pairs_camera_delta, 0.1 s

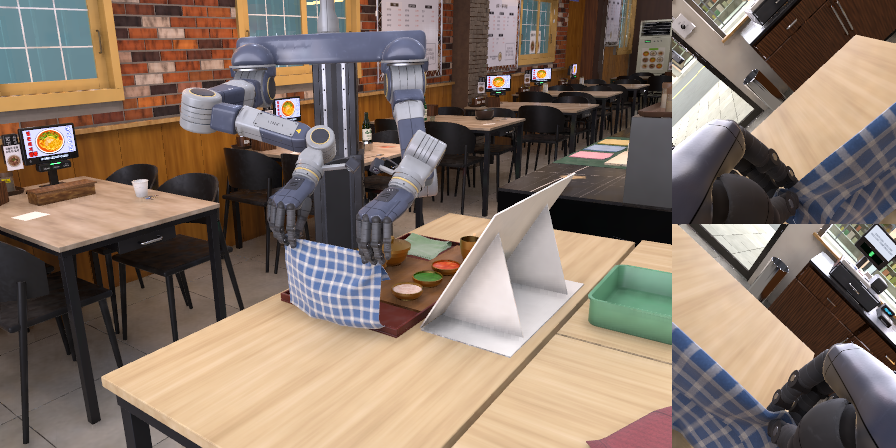R -93 36 1246, -7 99 15, -51 9 -86, 0, tips 16 43 122, 23 54 125, 4 51 124, -13 47 122, -27 49 109. L 69 62 1119, -7 99 15, 73 -5 68, 0, tips 15 -46 122, 22 -56 127, 3 -52 125, -13 -47 122, -28 -49 109. Base. Camera 547, -4 -96 -28

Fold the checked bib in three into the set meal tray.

R: position x=+8 y=-1 z=+10 thumb thumb_x=+3 thumb_y=+21 thumb_z=-10 index index_x=-3 index_y=-16 index_z=-7 middle middle_x=+1 middle_y=-5 middle_z=-3 ring ring_x=+0 ring_y=+0 ring_z=+0 little little_x=+0 little_y=+0 little_z=+0 | L: position x=+9 y=+0 z=+10 thumb thumb_x=+3 thumb_y=-21 thumb_z=-10 index index_x=-3 index_y=+20 index_z=-8 middle middle_x=+1 middle_y=+7 middle_z=-4 ring ring_x=+0 ring_y=+0 ring_z=+0 little little_x=+0 little_y=+0 little_z=+0 | base forward=+0 left=+0 turn_left=+0.0
